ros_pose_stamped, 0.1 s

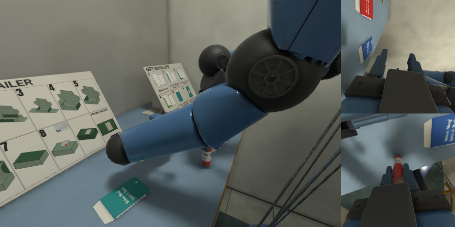R 318 115 82, 0 0 -100, 0 -100 0, 26. L 426 97 118, 0 -100 0, 0 0 100, 50. Base. Camera 126 468 321, 65 -68 -35, -73 -69 -2
right_pose: {position: {x: 0.3177, y: 0.1150, z: 0.0816}, orientation: {x: -1.000, y: 0.001, z: 0.000, w: 0.001}}
right_gripper: {position: 0.0261}
left_pose: {position: {x: 0.4264, y: 0.0967, z: 0.1179}, orientation: {x: 0.706, y: 0.000, z: 0.001, w: 0.708}}
left_gripper: {position: 0.0501}
base: {forward: 0.0000, left: 0.0000, turn_left: 0.000}

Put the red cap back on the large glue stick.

right_pose: {position: {x: 0.3179, y: 0.1150, z: 0.0703}, orientation: {x: -1.000, y: 0.000, z: 0.000, w: 0.002}}
right_gripper: {position: 0.0000}
left_pose: {position: {x: 0.4265, y: 0.0962, z: 0.1179}, orientation: {x: 0.707, y: 0.000, z: 0.000, w: 0.707}}
base: {forward: 0.0001, left: 0.0000, turn_left: 0.000}
